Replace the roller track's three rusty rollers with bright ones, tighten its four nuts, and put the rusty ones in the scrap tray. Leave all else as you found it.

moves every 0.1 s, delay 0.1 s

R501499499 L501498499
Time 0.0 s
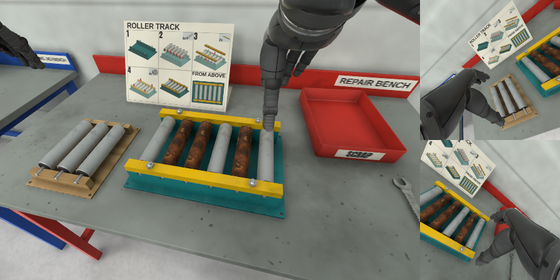C545 R523544315500600500519500598096t515488623i521606624m504606625r487607622l472604602e592526281 L411540331499600500480500402096t515512623i521394624m504394625r487393622l472396602e378556277

Rm500498500
Ri498500500m500481499r500489501l500498501
Ri496500500m500456485r500458494l502476507 L501499498
Ri495500500m502446462r502437467l506446496
Rm502461457r503451448l507440468
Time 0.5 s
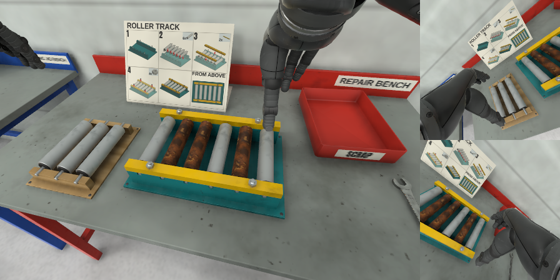C545 R523544315500600500519500598085t515488623i518605624m504570616r487574619l473587608e592526281 L411540331500600500480499402096t515512623i521394624m504394625r487393622l472396602e378556277

Ri498500500m502484471l505464455
Rl501491466
Rm500499494l500501485
Rm500500495r500501495
Rl500500497 Lm500502500
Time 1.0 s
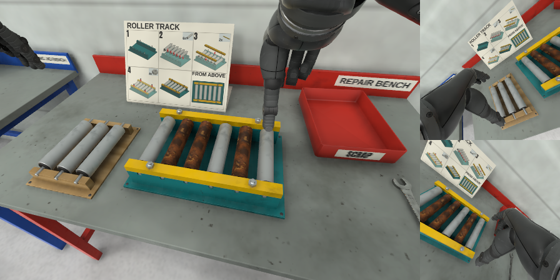C545 R523544315500600500519500598072t515488623i515605624m506543578r490539570l478539562e592526281 L411540331500600500480499402096t515512623i521394624m504394625r487393622l472396602e378556277

Li498500500m500519499r500511501l500502501
Li496500500m500544485r500542494l502524507
Li495500500m502554462r502563467l506554496
Lm502539457r503549448l507560468
Li498500500m502516471l505536455
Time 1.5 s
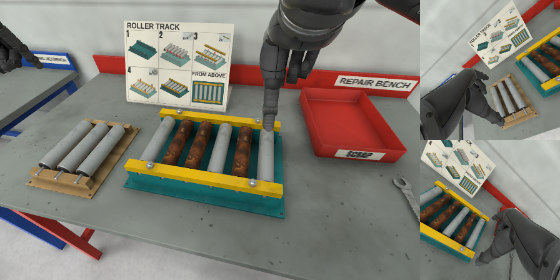C545 R523544315500600500519500598072t515488623i515606624m506543574r490540566l478539559e592526281 L411540331500600500480499402076t515512623i516395624m505449598r489452601l476440605e378556277

Ll501509466
Lm500501494l500499485
Li500501500m500500495r500499495
R501503498t500501500i500499500e502498498 L510503506t500499500l500500497e501499501
R501510497t500510503i500490503m500500499r500500499l501501499e505496496 L525510516t500488503i500512503m500500497e503496504
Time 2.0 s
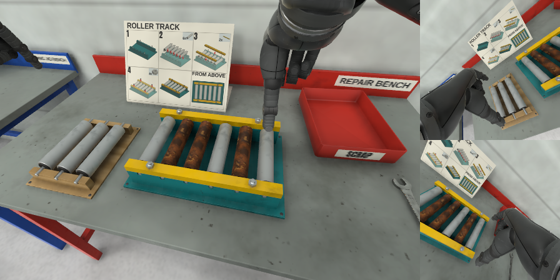C545 R523544315500600500519500598072t515488623i515605624m506543574r490540566l478539559e592526281 L411540331500600500480500402071t515512623i515396624m506457575r490460568l479461561e378556277

R501515496t500502501i500498501m501500500r499500500l501500500e507494494 L535515523t500498501i500505502m501500500e504494507
R501517496t500504501i500496501m500500501r500500501e507494493 L537516524t500496501i500503501m500500501e508496513
R501516496t500512502i500487502m500500499r500500499l500500499e506492493 L536515524t500489502i500511502m500500499r500500499l501499499
R501515495t500502500i499500500m499500500r500501500l500500501e506492493 L536515525t500498500i500500499m499500500r499500500l501500500
R501516495t500504499i500501498l500500501e506492493 L536516525t500499499i500500499r500500501
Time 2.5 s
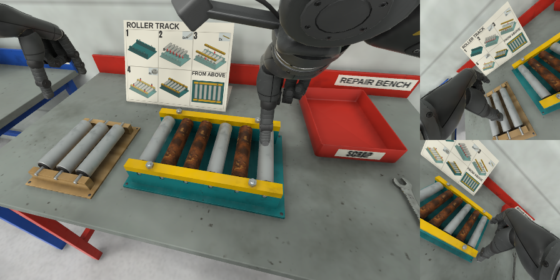C545 R523552314500600500519500598053t515499626i515589628m506543574r490540566l479539559e595523278 L428548343499600499480499402053t515501626i515408627m506457573r490460566l479461559e382554282

R501517496t500499500i500505499m500500501l500500501e505492493 L536515525t500501498i500498498m500500501r500500501l500500501
R501517497t500511501i500490501m501500498r500500498l500500498 L536515524t500494499i500503499
R501516497t500497499i500500499m501500500r500499500l501500500 L535516523t500495500i500504500
R500516495t500501498i500497496m500500501 L536517523t500495498i500506496
R500516495t500502496i500497492r500500501l500500501 L536517523t500494492i500506493
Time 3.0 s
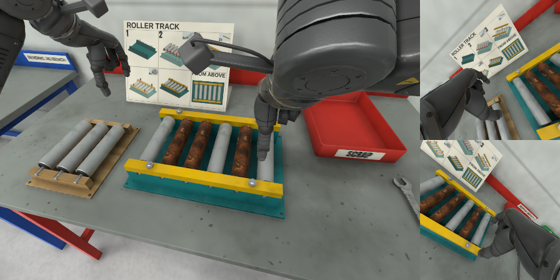C545 R523561312500600500519500598051t515501626i515590626m507543573r490540566l479539559e597521276 L446557357499600499480499402049t515497624i515409625m506457574r490460567l479461560e393557295

R500517495t500508492i500491486 L536517523i500505492
R500517496t500509488i500496492 L535516523t500497494i500504492
R500516496t500508486i500497492 L531518520t500495491i500504492
R500515497t500505491i501496493 L524521515t500494491i500504492
R500515496t501505494i501495494 L520522511t500495493i500504495
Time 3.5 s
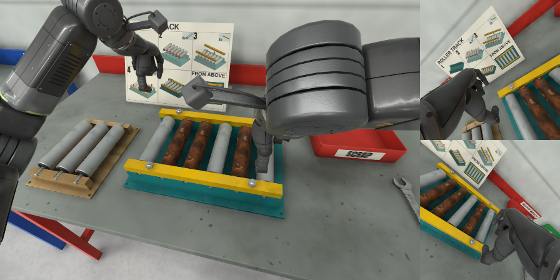C545 R523571311500600500519500598034t516513611i515581612m506543575r490540566l478539560e597525277 L463567369499600499480499402035t516488612i516419612m506457574r490460567l479461560e406561304

R501516496t501505497i501495498e502505501 L520523510t501495496i501505497
R502517496i500495500 L520523511t501495498i501505499e513509505
R502517497t500505499i500495500 L519523511t501496499
R501511497i500495500 L515514507501500500500t500495500i500505500
R501506497t500503500 L507508502
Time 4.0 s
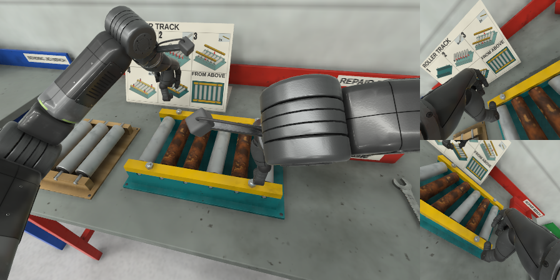C545 R523579310500600500519500598024t516519606i516573608m506543575r490540566l478539560e598528278 L472578375500600499480499402025t517481606i517426608m506457574r490460567l479461560e413566307

L502499500
Rt501502500 Li500501500
R500499499i501496498m500500498r500500498l501500499
Rt500505498i501493497m500500497r500500497l501500497 Li500501500
Rt500500501i500501500m500500501r500500501l501500500 Lt500499499i500504499m500500499r500500498l500500499
R501499498t500499501m500500502r500500502l500500501 L500497498t500499500i500501500m500499500r500500499
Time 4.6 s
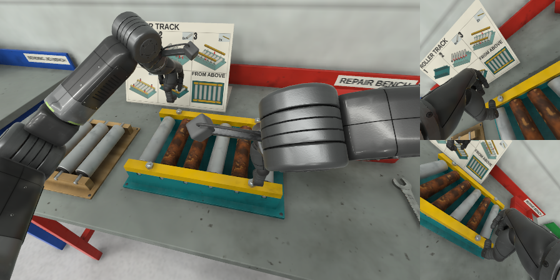C545 R523580309500600500519500598017t517524606i517568607m506543573r490540565l479539559e598529279 L474580376499600500480500402019t516477607i517430608m506457574r490460567l479461560e415567308

R501498498t500498501 Li500499500m500500501
Lm500500501r500500501l500500501
hold
L501499499
R500500499501499500500 L501500499500501500500
R500504499501495500500 L501504499500506500500
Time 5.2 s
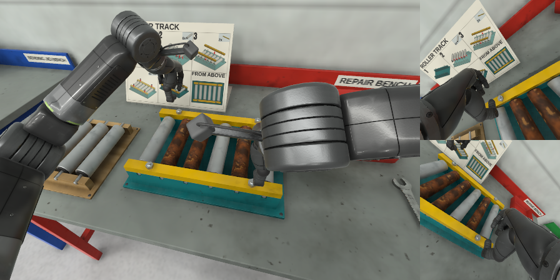C545 R523580309500600500519500598018t517524607i517570607m506543575r490540566l479539559e598529278 L474580376499600500480500402018t516476606i517430607m506456575r490460566l478461560e415566308

R500508499500491500500t500501499 L500508500500510500500t501499500i500501500
R500510499500489500500t500501500 L499511500500512500500t501500500
R501510500500488500500 L500511500500512500500t500499500
R501510500500488501500i500499500 L500510500500512500500
R501510500500488501500i500500501 L501510500500512500500
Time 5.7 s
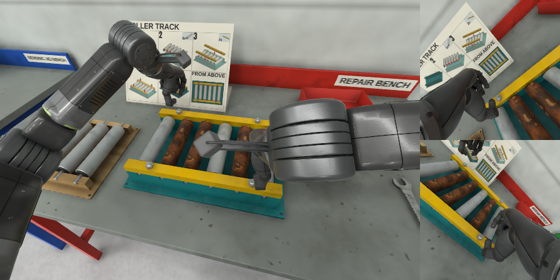C545 R523584309500600500504500600017t517525606i517570607m506543575r490540566l479539559e602533277 L474585376499600500464499407017t517476607i517431607m506456575r490460566l478461560e413569306

R500511500501488500500t500502499i500498499m500500499r500500499l500500499 L500510500501513500500
R500511500501489500500t500499500i499500500r500500499l501500500 L500510500501513500500
R500511499500489500500t501500500i500499500r500501500l500500501 L500510500500512500500t500498499i500503499m500500498r500500499l501500499
R501511499500489500500t500499500i500500501r500500501l500500501 L500509500500512500500t500501500i500500501m500500499r500500499l501500500
R501511499500488500500t500503499i500498499r500500499l500500499 L500510500500512500500t500498499i500502499l500500499
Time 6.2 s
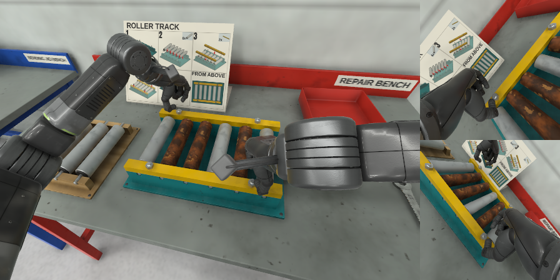C545 R523590310500600501483499599016t517525606i517569607m506543574r490540566l479539559e607538275 L474591377499600500444500417016t517475606i517431607m506456574r490460566l479461560e411572305

R500510500500489500500t500501500i500499500m500500501r500499500l501500500 L500509500500511500500t501500500i500500501m500500501r500500501l500500501
R500506500 L500505500500507500500l500500501
Rr500500501 Lt500501501l501500500
hold
Li500500499r500500499
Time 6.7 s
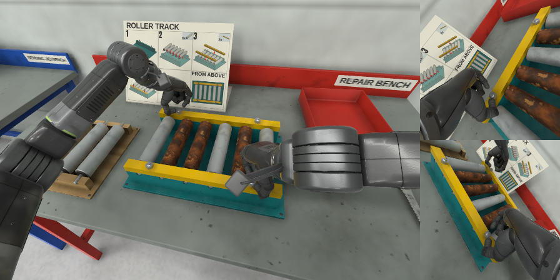C545 R523595310500600500470500595015t517526606i517568608m506543574r490540566l479539560e609542274 L473595378499600500432499426015t517474606i517432608m506457574r490460567l479461560e411574304

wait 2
R501500498
R500502498
R500503498
R500502499
R501502499
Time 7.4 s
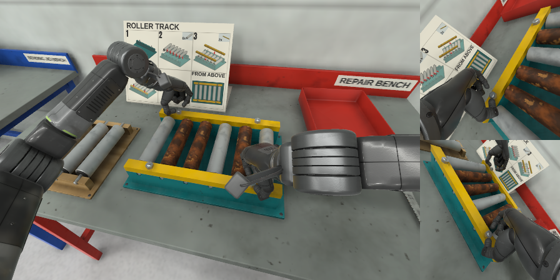C545 R523596309500600500470500595015t517526606i517568608m506543574r490540566l479539560e609542274 L473594378499600500433499426015t517474607i517432607m506457574r490460566l479461559e411574304

R501502499
R501502499
R500501499
R500501499
R500502499
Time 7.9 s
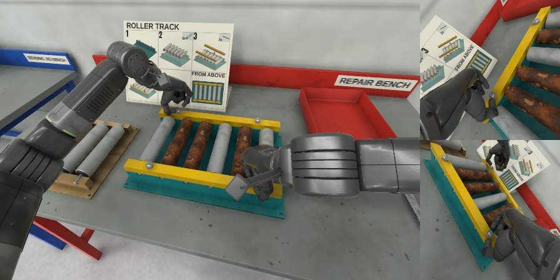C545 R523597309500600500470500595015t517526606i517568608m506543574r490540566l479539560e609543274 L473594378499600500433500426015t517474607i517432607m506457574r490460566l479461559e411574304

R501502499
R501499499
Rt500499501
hold
hold
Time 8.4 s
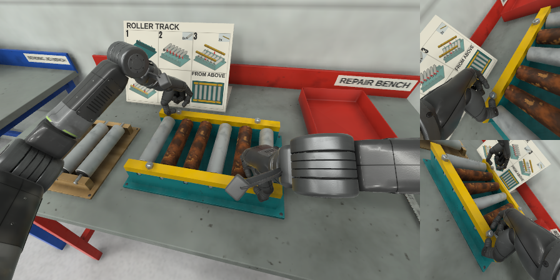C545 R523597310500600500470500595015t517526606i517568608m506543574r490540566l479539560e609543274 L473594378499600500433500426015t517474607i517432607m506457574r490460566l479461559e411574304

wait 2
Rt500502500i500497500
Rt500505500i500495500
hold
Ri500500499
Ri500500499
Rt500499500i501497499m500500499r500500499l500500499
Rt500501499i501494498m500500497r500500497l500500498
Rt500502499i501493498l500500497
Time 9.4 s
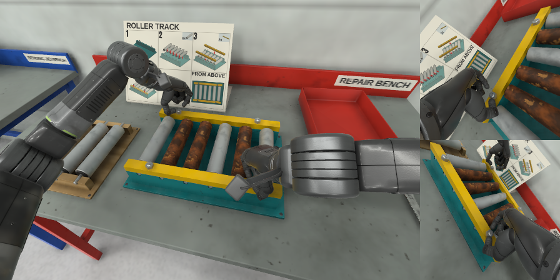C545 R523597310500600501470500595010t517530606i518566608m506543574r490540566l479539559e609543274 L473594378499600500433500426015t517474607i517432607m506457574r490460566l479461559e411574304

Rt500503498i501493497m500500497r500500497
R500499498m500500497r500500497l501500497
Rt500505498i501492497m500500497r500500497
Rm500500497r500500497l501501498
R500499499m500500497r500500497l500500498
Rm500500497l500500498
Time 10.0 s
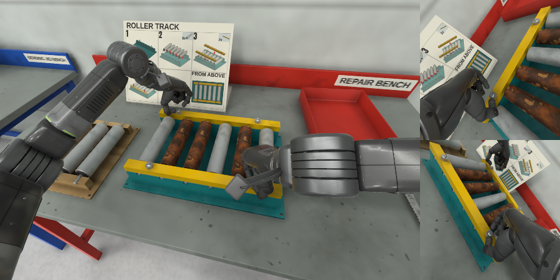C545 R523597310500600501470499595009t517530605i517565608m506544568r490540560l479539555e609543274 L473594377499600500433500426015t517474607i517432607m506457574r490460566l479461559e411574304

Rm500500497r500501498l500500498
Rm500500497l500501498
Rm500501498r499501499
Rr499501499l500501499
Rt501508497i502489495m500501500r499502499l500501500
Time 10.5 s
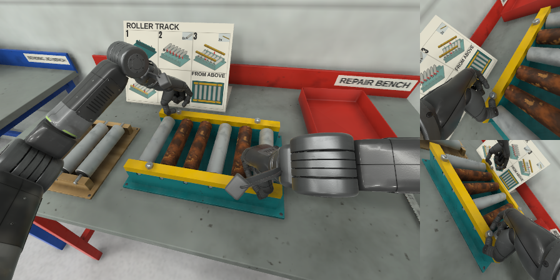C545 R523597310500600501470499595009t517530606i517564608m506544564r490541558l479540552e609543274 L473594378499600500433499426015t517474607i517432607m506457574r490460566l479461559e411574304

Rt502515493i504483491m500500501r500502500
Rt503521489i505478486r500501500
Rt502521489m500500499r500501499
Rt502522488i501477485
Ri504479487l500501499
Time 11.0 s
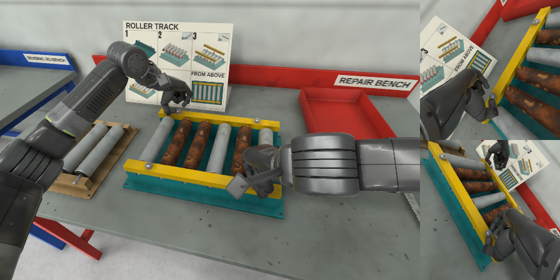C545 R523597310500600501470499596008t517531606i518562608m506545563r490543557l478541552e609543274 L473594377499600500433499426015t517474607i517432607m506457574r490460566l479461559e411574304

R498499498
hold
Ri505479486
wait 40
R500499499500500500500
hold
hold
Rt503521487
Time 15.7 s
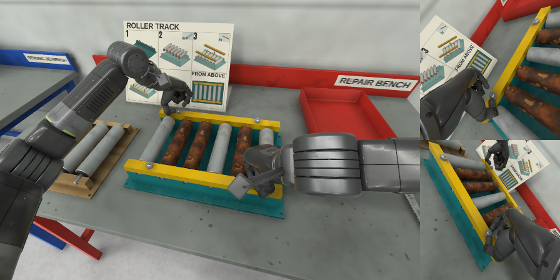C545 R524597310500600501470499595007t517532606i518563608m506545563r490543556l478542551e610543273 L473594378499600500433499426015t517474607i517432607m506457574r490460566l479461559e411574304

R500499499
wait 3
Rt503519489i505480488
Rt501509496i502490496
Rt500499500i501500500
Ri500501500
Rt500498500i500502500
Rt500497500i499503500
Rt500496501i499504500
Rt500497500m500500501r500500501l500500501
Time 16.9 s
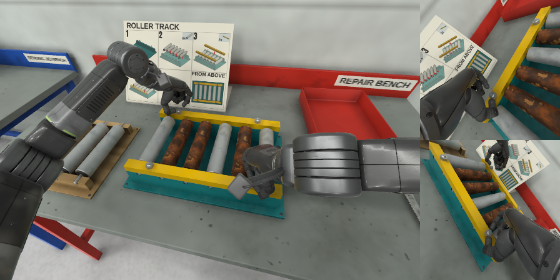C545 R524597310500600501470499595011t517529606i517565609m506545563r490543556l478542551e610543273 L473594378499600500433500426015t517474607i517432607m506457574r490460566l479461559e411574304

Rm500499504r500498503l500498503
Ri500501499l501498502
Rm500499505r500499504l501498503
R500499499i500500499m500500506r500499504l501498503
R498499498m500500506r500499504
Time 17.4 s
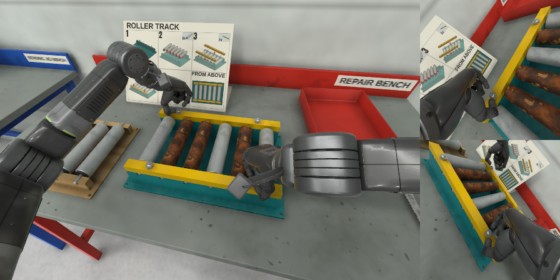C545 R524597310500600501470500595014t518527606i517568608m506543568r490541560l479539554e610543273 L473594378499600500433500426015t517474607i517432607m506457574r490460566l479461559e411574304

Rr500499504l500500502
R499498499m500500502r500500502l500500502
R500498499r500500502
Rm500500501l500500502
hold
hold
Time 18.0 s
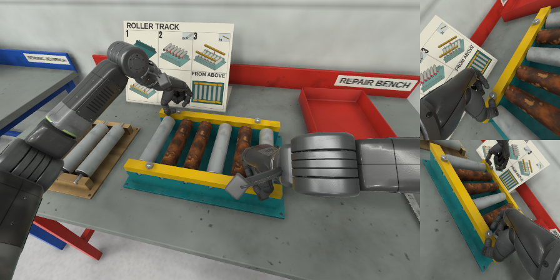C545 R523597310500600501470499595014t517527606i517568608m506543574r490540566l478539559e609543274 L473594378499600500433500426015t517474607i517432607m506457574r490460566l479461559e411574304

R500499498
R499500497t500503500i500497500
Rt500505500i501495500
hold
Ri501495500
Rt500499500i500495500
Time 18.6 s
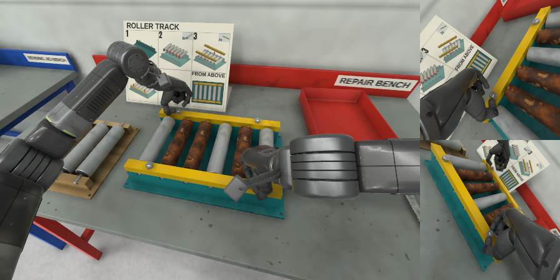C545 R523597309500600501470499595008t517531607i518563608m506543574r490540566l478539559e609543274 L473594378499600500433500426015t517474607i517432607m506457574r490460566l479461559e411574304

Rt500496500i500495500
Rt500499499i500499499
R501499498t500503498i500498498m500500498r500501498l501501499
Rt501506498i501496497m500500497r500500497l501501497
Rm500500497r500500497
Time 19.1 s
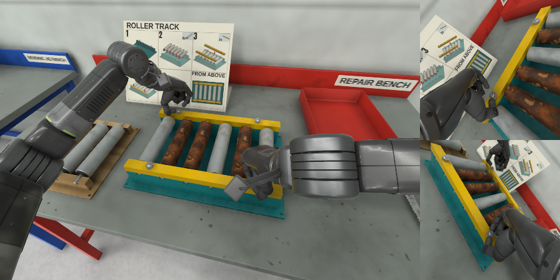C545 R523597309500600501470500595007t517530606i518561608m506543574r490540565l479539559e609543274 L473595378499600500433499426015t517474607i517432607m506457574r490460566l479461559e411574304

Rt500504499i501494498m500500497r500500497l500500498
Rm500500497r500500497l500500498
Rm500500497r500500497l500500498
Rm500500497r500500497l500501498
Ri501493497m500500497r500501497l500501498
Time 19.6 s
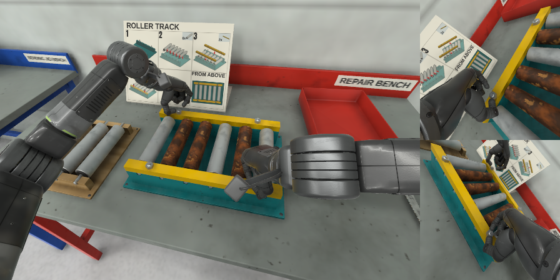C545 R523597309500600501470499595005t518532606i518561608m506543568r490540560l479540554e609543274 L473594378499600500433500426015t517474607i517432607m506457574r490460566l479461559e411574304

Ri501494497m500500497l500501498
hold
Rm500501498r500501498l500501499
hold
Rr499501499l500501499
Rm500501499r499501499
hold
Rr500501500
hold
R500499499
hold
Rt500502499i501495498
Rt500500499i501497499m500499501r500500501l501499501
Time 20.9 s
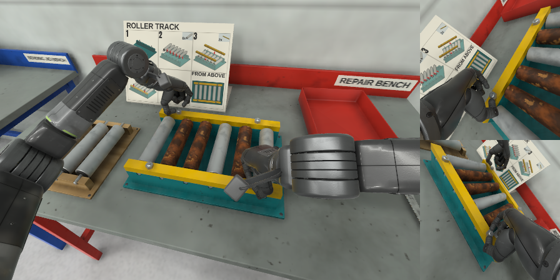C545 R523597309500600501470500595006t518532606i518561608m506545563r490543556l478542551e609543274 L473594378499600500433499426015t517474607i517432607m506457574r490460566l479461559e411574304

Rm500499503r500499502l501499502
Rm500499504r500499503l501499503
Rt500501500
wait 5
Rm500500501r500499501l500499501
hold
hold
hold
hold
Ri500498499
Rt499500500i500499500
Rt500499500i500501500
Rt500498500i500502500
Rt500497501i500503500
Rt500497501i500503500
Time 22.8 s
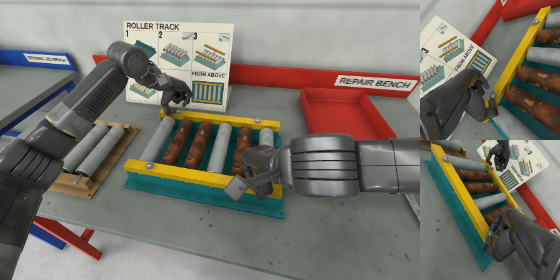C545 R523597309500600501470499595008t517531606i518563608m506544568r490541560l479540555e609543274 L473594378499600500433500426015t517474607i517432607m506457574r490460566l479461559e411574304

Rt500498500
Rt500500499
hold
hold
hold
hold
Ri499501500
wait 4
R501499499500507500500
R501499499500519500500i501500500
R500499499500527500500
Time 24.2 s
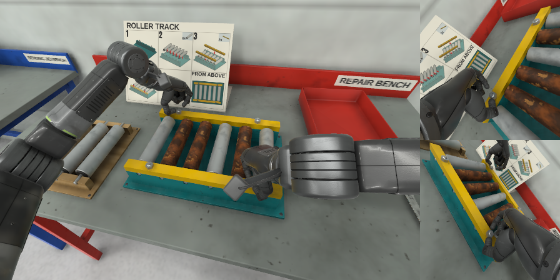C545 R523597309500600500473500596011t517529606i517566608m506544568r490541560l479540555e609543275 L473594378499600500433499426015t517474607i517432607m506457574r490460566l479461559e411574304

R499499499500530500500m500500501r500500501l500500501
R500499499501532500500m500500504r500500502l500500502
R500499499501533500500i499500499
R500499499500532500500m500500503r500500502l500500502
R500499499500532500500r500500502
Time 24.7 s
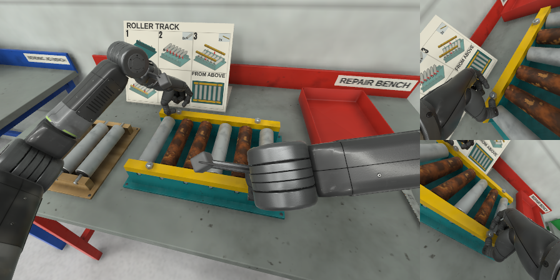C545 R523597309500600501527499596011t517529606i518566608m506544571r490541562l478540556e596542283 L473594378499600500433499426015t517474607i517432607m506457574r490460566l479461559e411574304

R501499499500532500500m500500502r500500502
R501499499500532500500r500500502l500500501
R501499499500532500500r500499502l501499502
R500499499500531500500i500499500
R500499499500532500500
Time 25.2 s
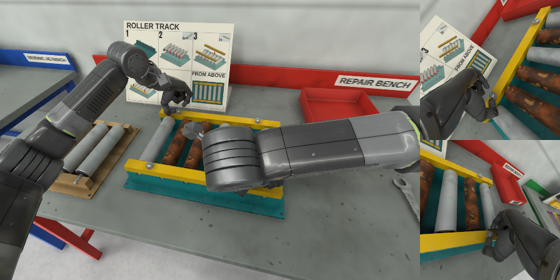C545 R523597310500600501572500570011t517529606i517566607m506544573r490541565l478540558e582544289 L473594378499600500433499426015t517474607i517432607m506457574r490460566l479461559e411574304

R501499499500532500500t500500501
R501499499500532500500
R501499499500532500500
R501498499500532500500
R501499499500532500500m500500501
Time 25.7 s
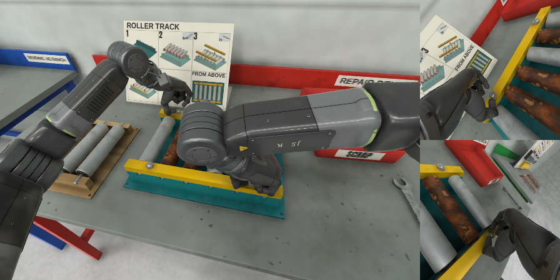C545 R523597310500600501599499513011t517529607i518565607m506544573r490540566l479539560e572536291 L473594378499600500433500426015t517474607i517432607m506457574r490460566l479461559e411574304

R501499499500532500500
R501499499500531501500
R501499499500532501500
R501499499500532500500
R501499499500532500500
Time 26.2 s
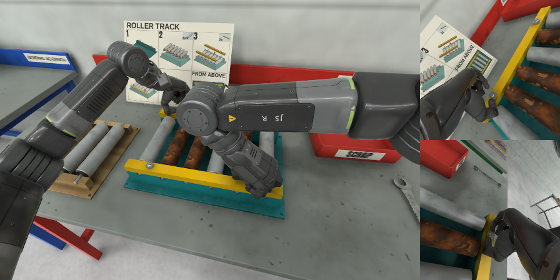C545 R523597310500600501590500457011t517529607i518565607m506544574r490540566l479539560e569536291 L473594377499600500433500426015t517474607i517432607m506457574r490460566l479461559e411574304

R501499499500531500500
R501500499500531501500
R501499499500532501500
R501499499501532500500
R501499499500526500500
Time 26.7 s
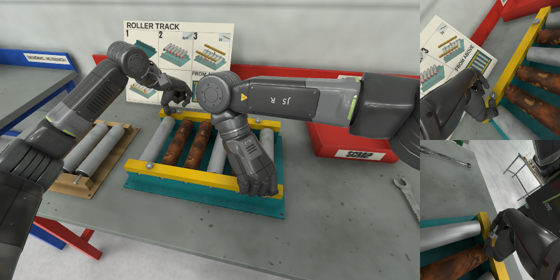C545 R524597310501600500551500414011t517529607i518565607m506544574r490540566l479539560e572539291 L473594377499600500433500426015t517474607i517432607m506457574r490460566l479461559e411573304

R501499499500513501500
hold
R500499498500500500500
hold
hold
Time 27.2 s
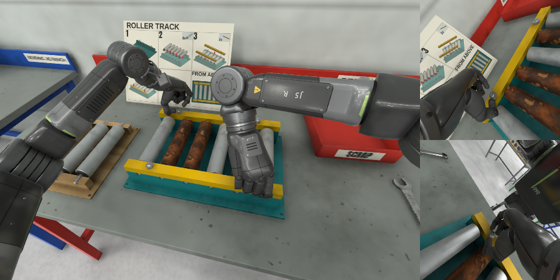C545 R524597310500600500530500405011t517529607i518565607m506544574r490540566l479539560e575540291 L473594377499600500433500426015t517474607i517432607m506457574r490460566l479461559e411573304

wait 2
Rt500505499i500495500
hold
Ri500495500
Rt500498500i500499500
Rt500500499i500498499m500500499r500500499l500500499
Rt501503498i501496498m500500497r500500497l500500498
Ri501496498l501500497
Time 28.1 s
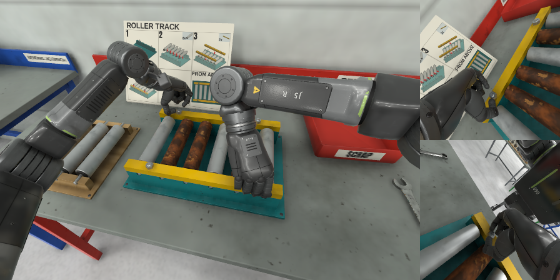C545 R524597310501600500530500405007t517531606i518561608m506544574r490540566l479539559e575540291 L473594377499600500433500426015t517474607i517432607m506457574r490460566l479461559e411574304

Rt501504499i501495498m500500497r500500497
Rt500504499m500500497r500500497l501500497
Rm500500497r500500497
Rm500500497r500500497l500500498
Rm500500497r500501497l500500498
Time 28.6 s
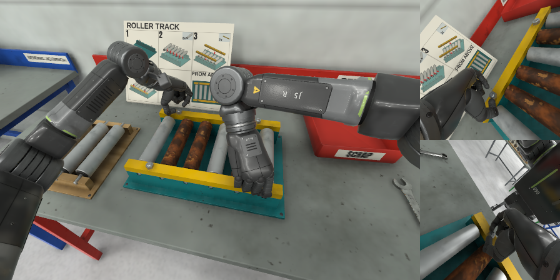C545 R524597310501600500530500405005t518532606i518561608m507544569r490540561l480539555e575540291 L473594377499600500433500426015t517474607i517432607m506457574r490460566l479461559e411574304

hold
Rm500500497r500501498l500501498
hold
hold
Rm500501498r500501499l500501499
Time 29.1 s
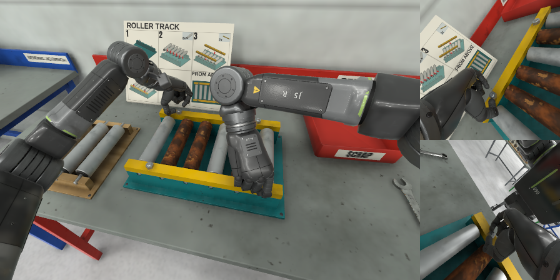C545 R524597310501600500530500405005t518533606i518561608m507544564r490541557l479540552e575540291 L473594377499600500433500426015t517474607i517432607m506457574r490460566l479461559e411574304

hold
hold
Rr499501499l500501499
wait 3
R501499499500497500500
R501499499500491500500
R500499499501486500500
R500499499501484500500
